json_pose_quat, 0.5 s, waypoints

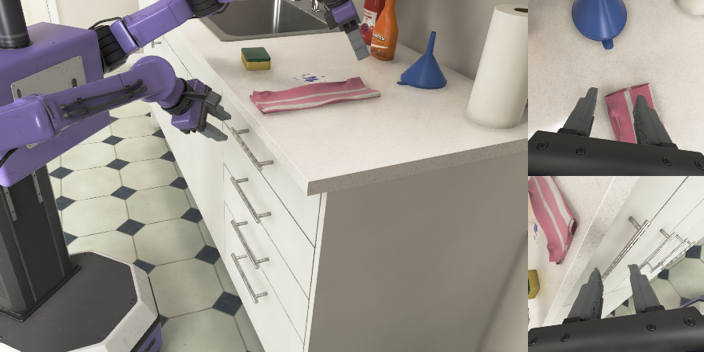R 482 101 892, 32 66 -68, 20 -74 -64, 38. L 693 416 1002, 46 17 -87, 35 -94 0, 50. Camera 920 -716 1360, -32 78 -54, 92 40 3
{"right": {"position": [0.482, 0.101, 0.892], "rotation": [0.356, -0.915, -0.036, -0.186], "gripper": 0.038}, "left": {"position": [0.693, 0.416, 1.002], "rotation": [0.046, -0.952, -0.170, -0.250], "gripper": 0.050}}

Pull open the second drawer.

{"right": {"position": [0.511, 0.097, 0.721], "rotation": [0.489, -0.851, 0.189, 0.012]}}
